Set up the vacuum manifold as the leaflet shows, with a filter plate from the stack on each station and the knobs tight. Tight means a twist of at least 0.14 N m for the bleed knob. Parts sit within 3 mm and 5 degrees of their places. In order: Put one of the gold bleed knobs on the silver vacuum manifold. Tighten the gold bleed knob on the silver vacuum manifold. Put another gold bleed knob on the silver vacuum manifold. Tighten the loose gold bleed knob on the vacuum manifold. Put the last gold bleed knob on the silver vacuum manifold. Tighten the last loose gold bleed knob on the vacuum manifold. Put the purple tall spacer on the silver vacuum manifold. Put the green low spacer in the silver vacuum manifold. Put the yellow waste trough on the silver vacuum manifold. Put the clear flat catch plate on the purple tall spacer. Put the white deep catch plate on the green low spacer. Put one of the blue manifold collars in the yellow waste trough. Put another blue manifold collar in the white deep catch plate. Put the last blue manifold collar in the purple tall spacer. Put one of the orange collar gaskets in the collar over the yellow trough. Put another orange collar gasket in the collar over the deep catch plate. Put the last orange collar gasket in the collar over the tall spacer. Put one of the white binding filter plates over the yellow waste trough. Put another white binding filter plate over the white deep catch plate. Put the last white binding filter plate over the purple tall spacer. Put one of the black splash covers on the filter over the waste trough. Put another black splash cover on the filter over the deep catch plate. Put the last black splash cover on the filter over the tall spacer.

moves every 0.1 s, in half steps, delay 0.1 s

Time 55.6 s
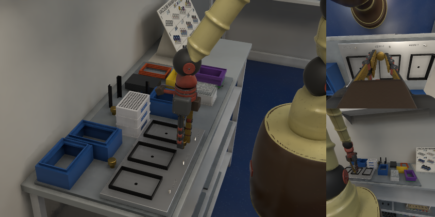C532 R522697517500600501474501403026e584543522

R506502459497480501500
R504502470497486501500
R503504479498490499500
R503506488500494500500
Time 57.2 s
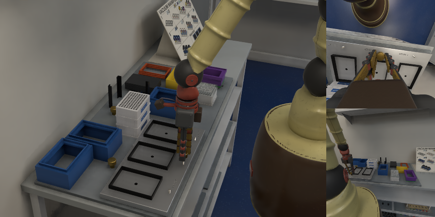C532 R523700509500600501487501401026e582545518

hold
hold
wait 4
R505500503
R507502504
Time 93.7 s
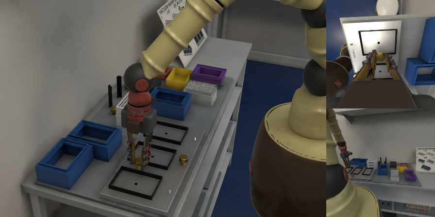C532 R491698492499600500401499516026e565555510

R538498476500412500500
R538498476499412497500
R540498475498414499500
R540496475500414500500
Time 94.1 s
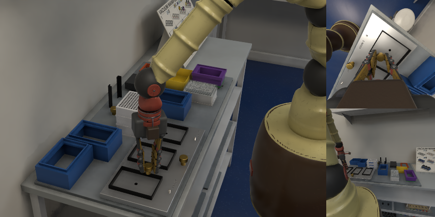C532 R498698487500600500410500457026e568553508

R540496475500412500500
R539496477500412500500
R539498477498414499500
R537498478498418499500
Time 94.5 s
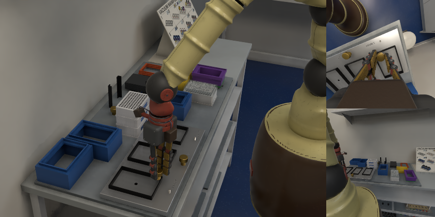C532 R506698482499600500452500413026e573551506

R533496480500426500500
R529498482500436500500
R524498487500448500500
R520498491498458499500
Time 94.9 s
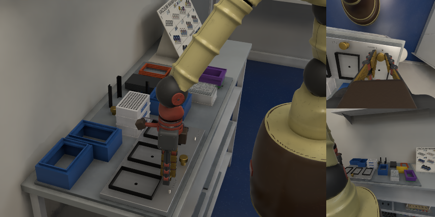C532 R511698479499600500496500400026e576550505

R513502494498472499500
R508506498500484500500
R503508499500492500500
R501506498
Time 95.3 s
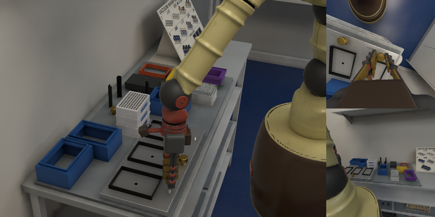C532 R512700478500600500511500401026e575551504

R502504501
R503500502
hold
hold
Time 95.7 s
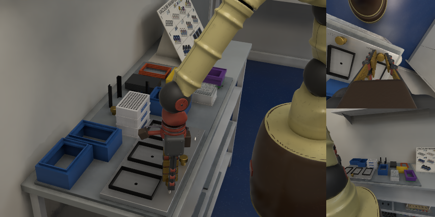C532 R512701477500600500511500401026e575551504

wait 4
R500498500
R500500500
R500502500
R502504501
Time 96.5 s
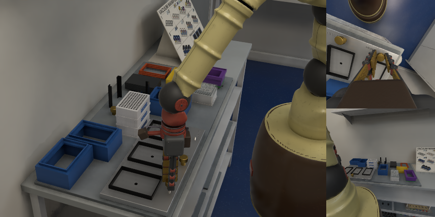C532 R512701477500600500511500401026e574552503

R502504504
R502506504
hold
hold
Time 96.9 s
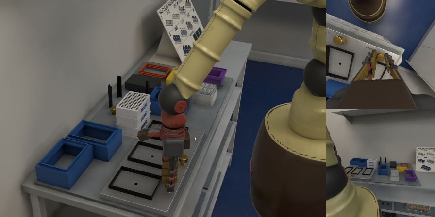C532 R512703477500600500511500401026e573553503

hold
hold
R502502501
R502506501
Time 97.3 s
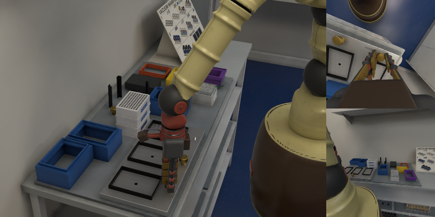C532 R512703477500600500511500401026e573553503

R502508501
R502504501501502503500
R502500501501518503500
R502500501500538500500
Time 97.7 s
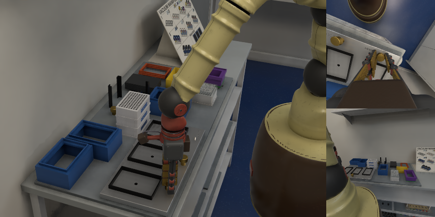C532 R512705477499600500509500400026e573553502

R500500500500572500500
R501500503500600500500
R501500503500616500500
R501500503500620500500
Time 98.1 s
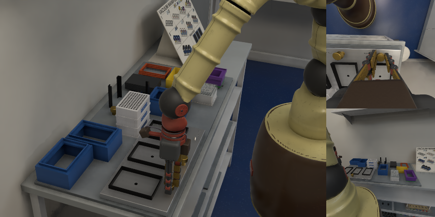C532 R512705477500600500457500410026e572554502

R501500503500622500500
R502500504500622500500
R502498504500620500500
R504498505500620500500
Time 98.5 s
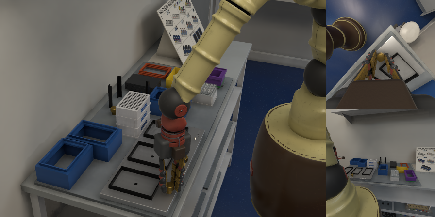C532 R513705476500600500404500472026e572554502

R504498505500620500500
R505498503500622500500
R505498503500622500500
R505498503500620500500
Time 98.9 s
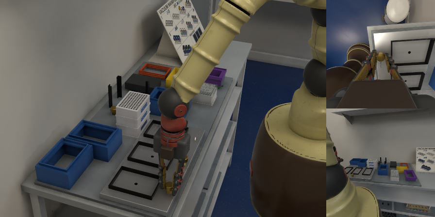C532 R512705475500600500415500552026e572554502

R505498503499620502500
R505498503500622500500
R505498503500622500500
R505498503498620499500
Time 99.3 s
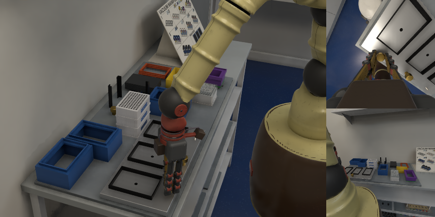C532 R511705475500600500482500598026e573554502

R506498501498620499500
R506498501498620499500
R506498501498620499500
R506498501498622499500
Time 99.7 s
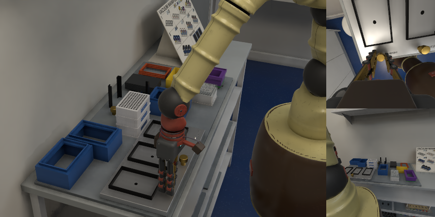C532 R510705475500600500560500580026e573554502

R506498501500622500500
R504498500500622500500
R504498500497620501500
R504498500497620501500
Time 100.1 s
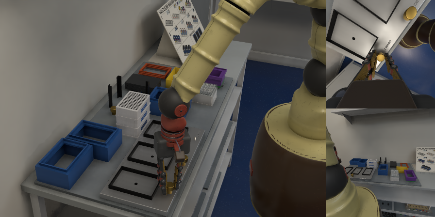C532 R510705476500600500600500508026e573554502

R504498500499620502500
R503498499500616500500
R503498499500592500500
R502498501500562500515
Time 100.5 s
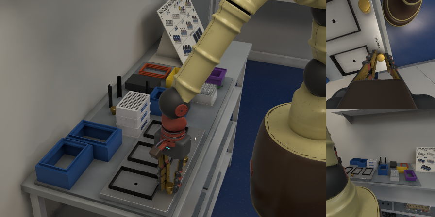C532 R511705477500600500575500433026e573554502

R502498501500532500513
hold
hold
hold
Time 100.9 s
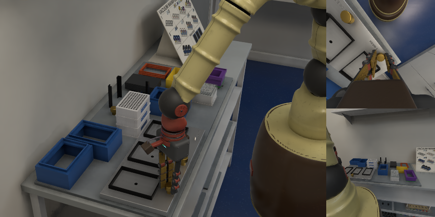C532 R511705477500600500560500420028e572554502

hold
hold
hold
R502496501499498502500
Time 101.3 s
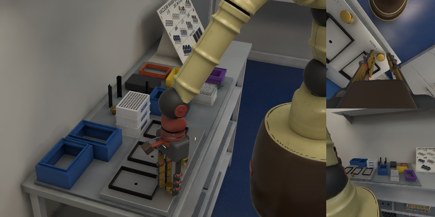C532 R511705477500600500560500420039e572554502

R502494501500484500500
R501494503500468500500
R499494502500456500500
R500496500500446500500
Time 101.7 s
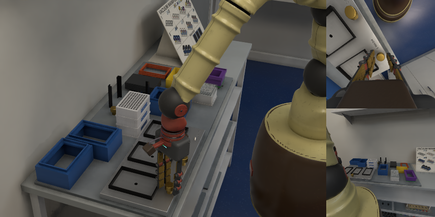C532 R511705477500600500574500433039e573554502

R502496501500420500500
R502496501500396500500
R502496501500384500500
R502496501500382500500
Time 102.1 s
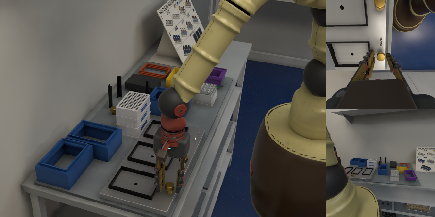C532 R510705476500600500600500492039e573554502

R503498502500382500500
R503498502500380500500
R503498502500380500500
R502496501500380500500
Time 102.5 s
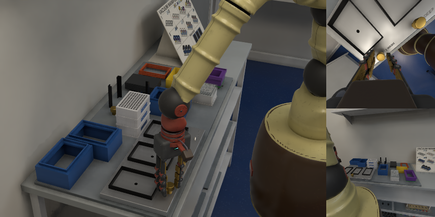C532 R510705475500600500573500569039e573554502

R503496502500382500500
R502496501500382500500
R502496504500382500500
R501496503500380500500
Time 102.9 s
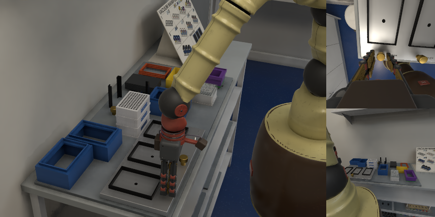C532 R511705474500600500498500600039e573554502

R502496501500380500500
R502498501500380500500
R503498502500382500500
R502496504502382501500
